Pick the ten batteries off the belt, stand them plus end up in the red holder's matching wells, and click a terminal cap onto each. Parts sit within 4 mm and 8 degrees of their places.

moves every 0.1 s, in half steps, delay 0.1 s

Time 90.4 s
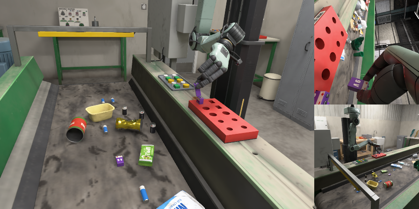C525 R545566447430571488503486401010t521535649i521574650m509554576r486552568e559547566

R558504535509482521500
R554512539511482522500
R546522537512482520500
R536528534511484518500
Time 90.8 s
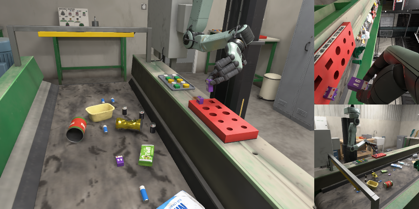C525 R557567455421559481519494402011t522534649i521574650m509554576r486552568e550546568

R524532527508488514500
R516534520508492511500
R508534514505496507500
R503532506503498504500
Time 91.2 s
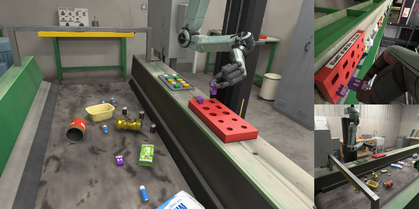C525 R562573460417551477528502404011t522534649i521574650m509554576r486552568e546545569

R501528503502498501500t501513496i502488496
R502524501t501508498i501492498r500500499
R500516500
R500508500
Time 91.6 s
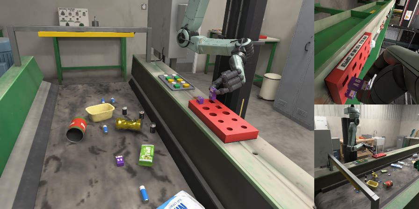C525 R562579461417550477528503404011t522534649i521575650m509554576r486552567e545545569

R500504500
hold
hold
hold
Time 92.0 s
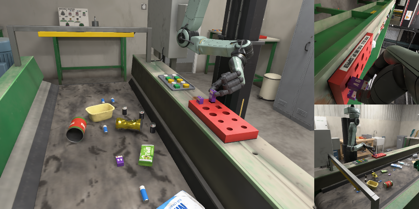C525 R562580460417550477528503404011t522534649i521575650m509554576r486552567e545545569

R500500500501498498500
R502502501503496499500
R500502500503494499500
R498502499503494499500
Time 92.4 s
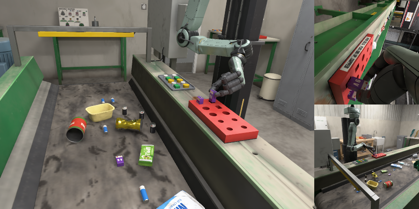C525 R563580460418551475531504405011t522534649i521575650m509554576r486552567e545544570

hold
hold
Rt499508498
hold
hold
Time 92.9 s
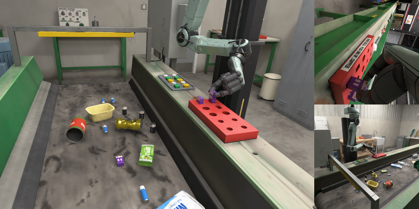C525 R562580460418552475532505405011t521534648i521575650m509554576r486552567e545544571

R501498503
hold
hold
hold
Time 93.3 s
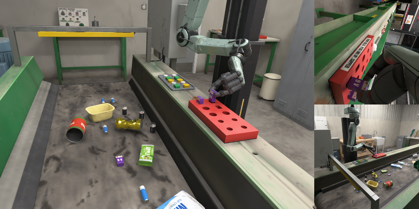C525 R563580461418552475532505405011t521534648i521575650m509554576r486552567e545544571

hold
R499502502
hold
R500502500
R500504500
R500504500
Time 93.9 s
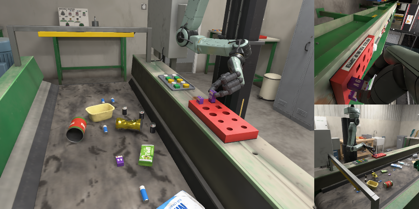C525 R562581461418552475532505405011t521534648i521575650m509554576r486552567e545544571

R502504501
hold
hold
Rt502509498i502488497r500500501
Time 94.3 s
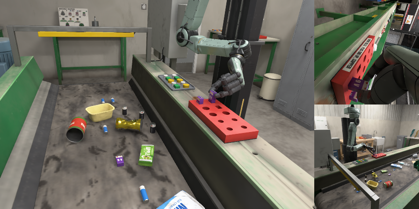C525 R563581461418552475532505405011t520534648i521575650m509554576r486552567e545544571

Rt502511498i502487496
Rt503514497i503484495
Rt503516496i503482494
Rt503518495i503481493
R500500500
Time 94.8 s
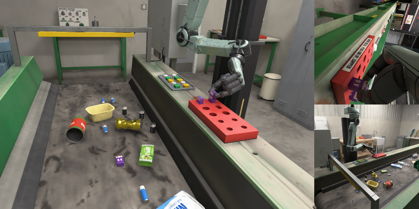C525 R563581461418552475532505405010t521535649i521574650m509554576r486552568e545544571

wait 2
R500502500t502512497i502487496
Rt502507498i501492498r500500499
Rt502508498i501490497
Rt502510498i502488497
Rt502513497i502486496
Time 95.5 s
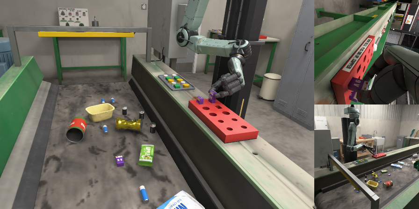C525 R563581461418552475532505405011t521534649i521574650m509554576r486552567e545544571

Rt503516496i503484495r500500501
R500500500t503517495i503482494
R502496501t503518495i503481494
hold
R500496500t501512497i502487496
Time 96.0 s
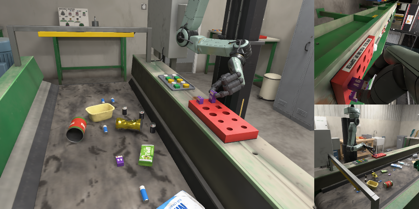C525 R563581461418552475532505405010t522535649i521574650m509554576r486552568e545544571

Rt500507498i501492497r500500499
hold
hold
Ri501492498
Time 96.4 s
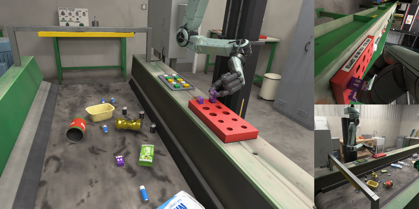C525 R563581461418552475532505405012t522534649i521574650m509554576r486552567e545544571

R500500500501500498500
R500500500501502498500
R498498499499504497500
R498500499499504497500
R498502499
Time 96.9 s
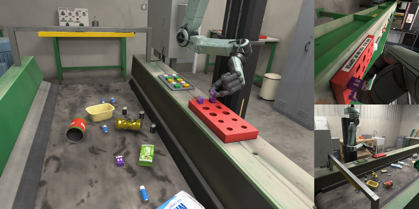C525 R563580461419553476531504405012t522534648i521575650m509554576r486552567e545544570

R498504499
hold
R500502500
hold
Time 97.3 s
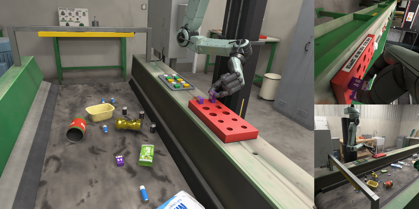C525 R562581461419553477530504405011t522534648i521575650m509554576r486552567e545544570

hold
hold
R500502500
R498506499
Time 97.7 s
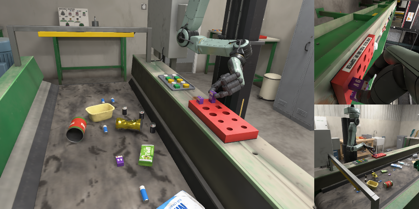C525 R562582461419553477530504405011t522534648i521575650m509554576r486552567e545544570

R498510499
R500510500
R500512500
R500512500
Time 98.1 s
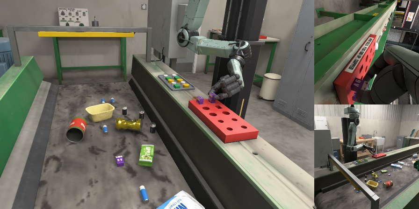C525 R562584460419553477530504405011t522534648i521575650m509554576r486552567e546544570

R501510498
R501508498
hold
hold
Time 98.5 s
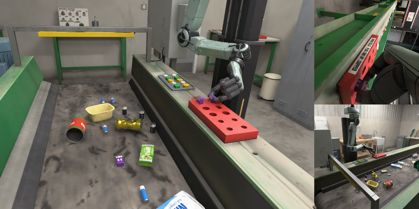C525 R562586460419553477530504405011t522534648i521575650m509554576r486552567e546544570

hold
Rt500504499i501496499
Rt500499500i500499500
Ri500501500
hold
Rt500499500i500501500
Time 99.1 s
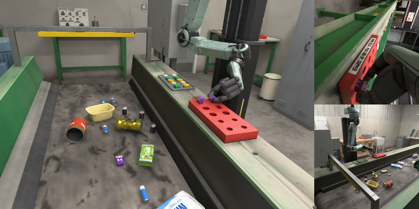C525 R562586460419553477530504405014t522532649i521576650m509554576r486552567e546544570

Ri500501500
Rt500495500i499505500m500500501r500500501
Rt499495500i499508500m500500502r500498505
Rm500498508r501496508
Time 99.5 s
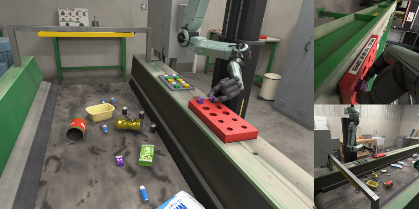C525 R562586460419553477530504405019t522529649i520579650m509554576r486552567e546544570

Rt498499500m500498509r501497508
Rm499499509r500499507
Rt499501500m499500503
R500498500m500500503r500500503
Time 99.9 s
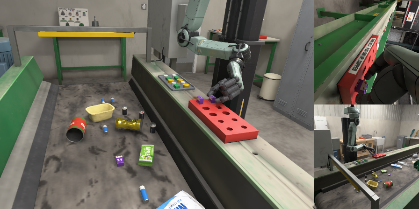C525 R562586460419553477530504405022t520527649i520585650m508552587r486549578e546544570

R501492503m500500503
R501484503
R500474500
R500468500
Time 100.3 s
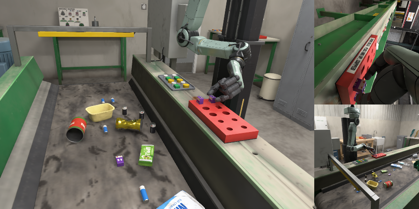C525 R562583460419553477530504405022t520528649i520585650m508552589r487548579e545544570

R502466501m500501500
R502474501
hold
hold
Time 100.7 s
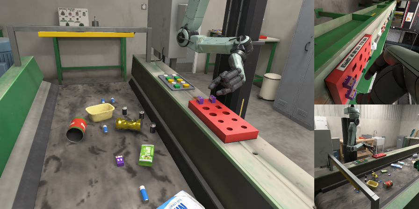C525 R563577461419554477530504405022t520528649i520585650m508552589r487548579e545544570

hold
R495496497501502498500
R488490493499506497500
R477484487497510494500
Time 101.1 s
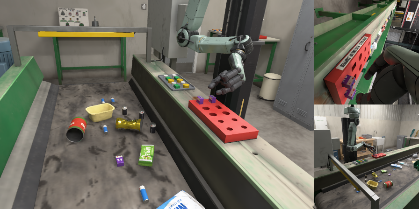C525 R561576460419554478528504404022t520528649i520585650m508553589r487548579e546544570

R465480480496514491500
R452480475492520489500
R442482472492524486500
R439490473491524483500
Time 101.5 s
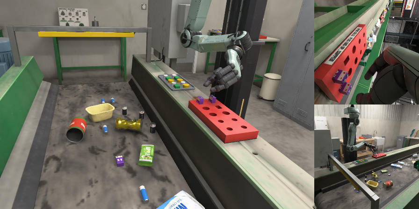C525 R553573456421560486516498401022t520528649i520585650m508553589r487548579e554546570

R438498472491524483500
R439508473491524483500
R440518476489522482500
R440526476488522480500
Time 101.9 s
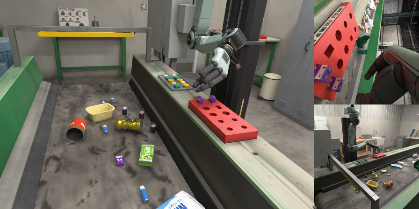C525 R539574450429570496497491400022t520528649i520585650m508553589r487548579e561547566

R441530478491522479500
R443534479489520478500
R444538480489518478500
R448540482489518478500
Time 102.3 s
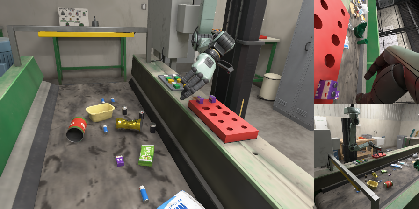C525 R525583445443582502477486404022t520528649i520585650m508553589r487548579e566548560

R450542483488518477500
R447540484487518479500
R446538486487518479500
R448540487486518476500
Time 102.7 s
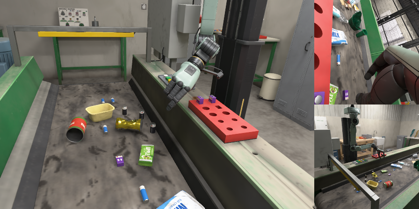C525 R515591442457590501463483409022t520528649i520585650m508553589r487548579e567549554

R450542491485518478500
R452542492485518478500
R454544493485518478500
R452542492484520480500
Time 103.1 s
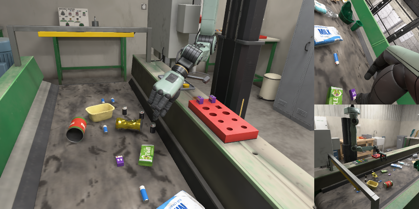C525 R505600439474596496447482417022t520528649i520585650m508553589r487548579e566549548

R451542493484518480500
R454540493484518480500
R456542493486520481500
R456542493485520482500
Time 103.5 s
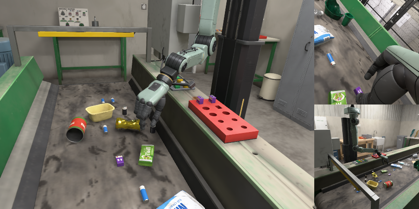C525 R495610437489599487433483428022t520528649i520585650m508553589r487548579e563549542

R457540494483518481500
R458536497483518481500
R458536502484520480500
R458536502485520482500
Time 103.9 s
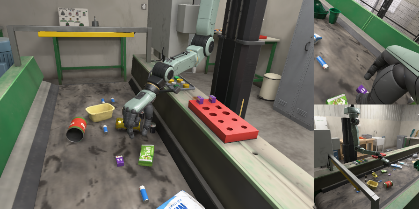C525 R486619436502597476421486441022t520528649i520585650m508553589r487548579e558549536

R458534502485520482500
R460532503485522482500
R462532502485522482500
R466534504486520483500
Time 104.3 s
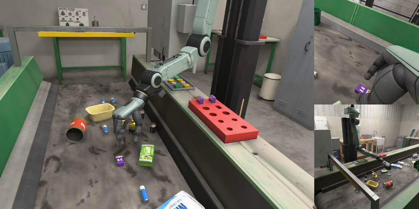C525 R477626435511592463411493456022t520528649i520585650m508553589r487548579e551548531

R469532503489518487500
R475532504491516491500
R484532505493512492500
R489530503496508495500
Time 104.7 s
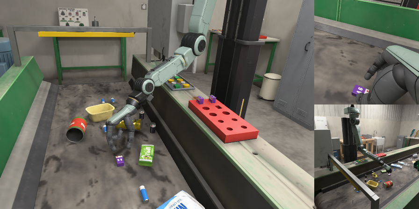C525 R471633436515587454405499468022t520528649i520585650m508553589r487548579e545546527

R495530502
R498530499
R498532499500500500500
R498528499
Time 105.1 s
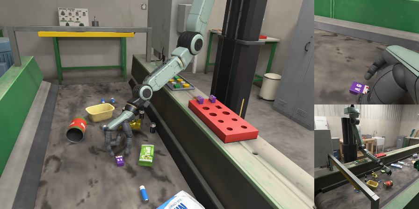C525 R470640436515587452405500470022t520528649i520585650m508553589r487548579e541544523

R499524502
R499516502
R501510503
hold
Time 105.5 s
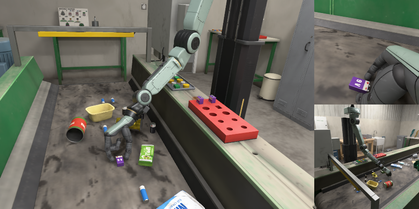C525 R469644436515586452405500470022t521527649i520585650m508553589r487548579e538543520

hold
Rt498500500
R502504501i499500500
Rt497501500
hold
Rt498503500i500497500
Rt499505500i501495500
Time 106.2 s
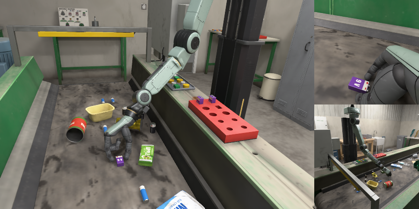C525 R469644436515586452405500470022t521527649i520585650m508553589r487548579e538543520

hold
Rt498506500i500495500
Rt498506499i500495500
Rt498507499i500495500
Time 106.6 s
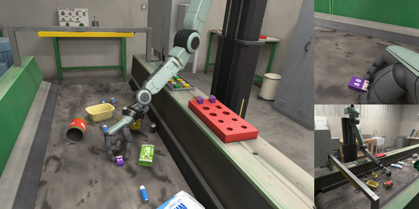C525 R470644436516586452405501470017t522530649i520578650m508553589r487548579e538543520

R501504498t498507499i501494500
Ri501494500
Rt499505499i501494499
R503502499t499516496i502484495m500500497r500500497
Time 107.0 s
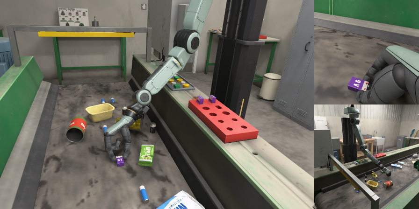C525 R469644436515586452405500470012t521533649i521575651m508553589r487548579e538543520

R503498499t501526491i504475489m500500496r500500496
R503490499t502529490i505473489m500500496
R502480497t502527491i505475490m500500496r500500497
R501472498t501519495i502481494m500500496r500500497
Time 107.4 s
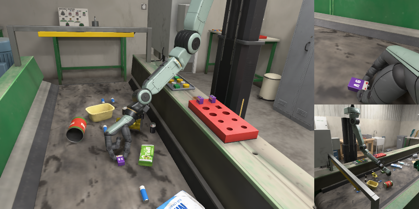C525 R470642436515587452405500470009t520535648i524574650m508553584r487548575e540544522

R502468501t501513497i499486496m500500496r500500497
R505466498501496503500t503513497m500500496r500501497
R512468495503492506500i502486496m500500496r500501497
R520466493507488508500m500500497r500501497
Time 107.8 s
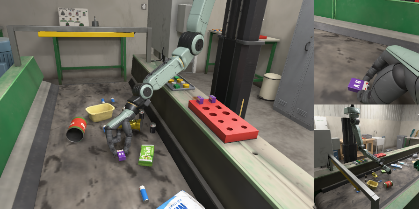C525 R472634435514588455406498466010t521534649i521574650m508553578r487549571e545546526

R529464493509484512500m500501497r500501497
R533462491510482515500t502516496i503485495
R537462491511480518500r500501498
R540462490513478518500t502519495i503482494r500502499
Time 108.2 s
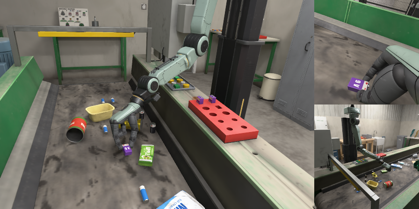C525 R478627434509593463411491454011t521534649i522574650m508554576r487551568e552548531

R543462492513478518500t502516496i502485495m500500499
R544462495513478518500t502519495i502483494
R543462497514478519500t503522494i503480493
R542458494514480519500t503525492i504477491
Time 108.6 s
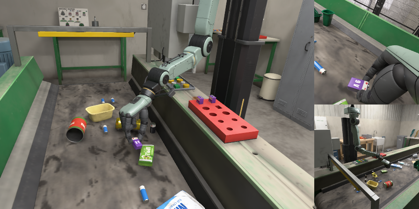C525 R487618433500597474422484439010t521534649i521574650m508554575r487552567e558549537

R543458492513480518500t503527491i504474490
R544460495513480518500t504530489i505472488
R546458496513480521500
R549456498513482521500t504529490i502471488
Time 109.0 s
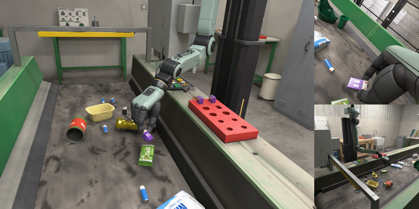C525 R496609433487598484436479426007t519536648i535572650m508554575r487552567e563549541

R548454497513482521500t507528490i491471487
R548456500513482521500t512526491i489471486
R548456500513482521500t514527491i493470486
R549458502513482521500t515528490i499471487
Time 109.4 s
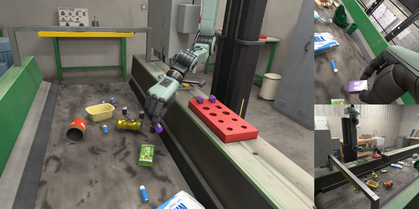C525 R507598433471595491450477416009t519536648i526573651m508554575r487552567e565549546

R551458503511482522500
R553458504511482522500t506530489i505474489
R552460506512482523500t500530490i505474490
R552460506512482523500t498529490
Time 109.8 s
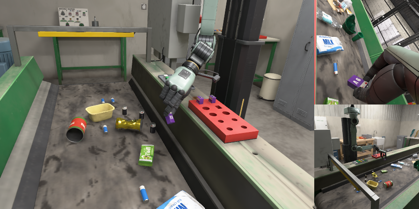C525 R518588434455589494467477408009t530535649i521573650m508554575r487552567e566549551

R555458508511482522500
R557458509511482522500t497528490i504472489
R558460512510482524500
R561464514510482524500i501470487
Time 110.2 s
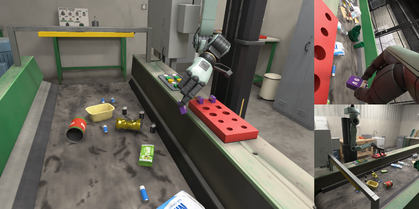C525 R531577437438578493486480403008t522536648i531574651m508554575r487552567e565549556

R563466515511482522500t503528490i495469486
R563470515511482522500t507528490
R564478517511480522500i503471488
R563486519511480522500
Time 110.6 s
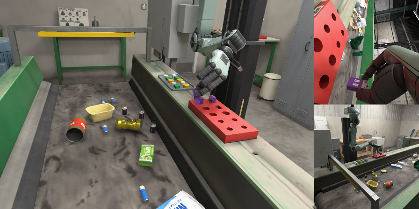C525 R545571440427567488504487401009t525536649i521574650m508554575r487552567e561548559

R566490521511480522500
R568492522512480520500
R567498524513480518500
R560504524509482517500t500528490
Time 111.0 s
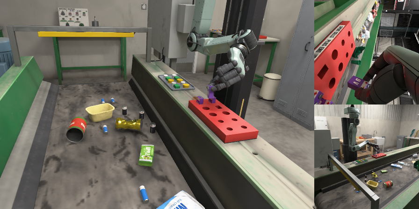C525 R558569445420557482519495402009t526536649i521574650m508554575r487552567e557548560

R547512522507486516500
R535520515506490510500
R521524507504492505500
R512528502503496504500t499525492i504474490
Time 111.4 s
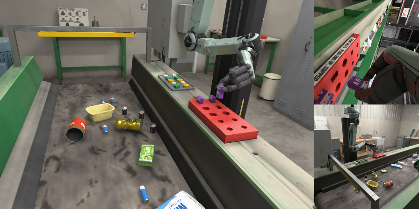C525 R566572448417550476528501404009t526536649i521574650m508554575r487552567e554548561

R506530501t499522493i504477491
R502528501t498515496i503484495r500500499
R500526500501500498500t498512497i502486496
R500520500
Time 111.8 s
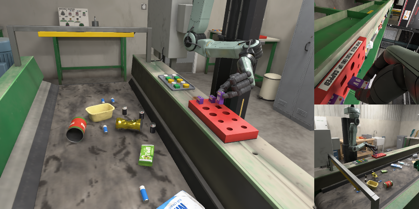C525 R567578448416550476528502404010t524535649i521574650m508554575r487552567e554548560

R500512500t499514496
R500506500r500500501
hold
hold
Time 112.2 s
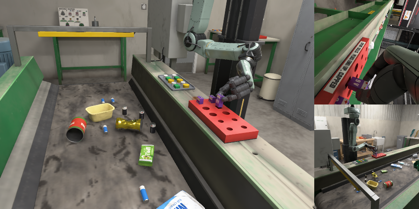C525 R567580448417550476528502404010t523535649i521574651m508554575r487552567e554548560

hold
R499498502504494497500
R496498503508488493500
R496496503511488492500
R497496501510488494500t500516495i503483494
